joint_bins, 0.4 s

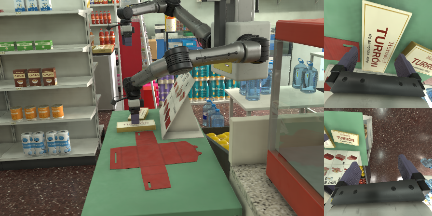R joints -30 131 29 92 125 -82 21, 506 -416 1242, 0 0 -100, 0 -100 0, 94. L joints 90 9 -115 76 96 -65 57, 562 6 914, 0 0 -100, -15 -99 0, 94. Torso joints 378. Base. Camera 816 1453 1412, -25 -92 -29, -96 27 -4

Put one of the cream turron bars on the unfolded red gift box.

128 128 128 128 128 128 128 255 121 127 127 123 124 131 125 255 128 128 128 128
